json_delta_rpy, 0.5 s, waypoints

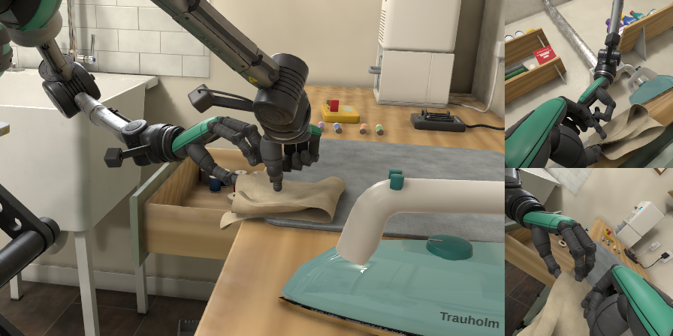R 540 60 196, 1 22 -97, 3 97 22, 0, tips 21 44 80, 17 48 125, 6 44 74, -10 40 67, -22 39 60. L 486 85 207, 82 -32 -48, -45 18 -88, 31, tips 15 -24 124, 21 -70 125, 4 -70 125, -13 -70 122, -27 -72 110. Camera 607 -720 471, -13 94 -31, 99 15 3

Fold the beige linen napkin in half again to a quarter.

{"right": {"position": {"x": 0.3, "y": 0.0, "z": -1.5}, "thumb": {"thumb_x": 0.0, "thumb_y": -0.1, "thumb_z": 0.0}, "index": {"index_x": 0.0, "index_y": -0.1, "index_z": -0.1}, "middle": {"middle_x": 0.0, "middle_y": 0.0, "middle_z": -0.1}, "ring": {"ring_x": 0.2, "ring_y": -0.2, "ring_z": 0.5}, "little": {"little_x": 0.0, "little_y": 0.0, "little_z": -0.1}}, "left": {"position": {"x": -4.3, "y": 1.0, "z": -3.2}, "grip": 0.16, "thumb": {"thumb_x": 0.1, "thumb_y": -6.7, "thumb_z": 0.0}, "index": {"index_x": 0.0, "index_y": 8.3, "index_z": 0.0}, "middle": {"middle_x": 0.0, "middle_y": 9.0, "middle_z": 0.1}, "ring": {"ring_x": 0.0, "ring_y": 10.5, "ring_z": 0.0}, "little": {"little_x": -0.1, "little_y": 10.5, "little_z": 0.0}}}
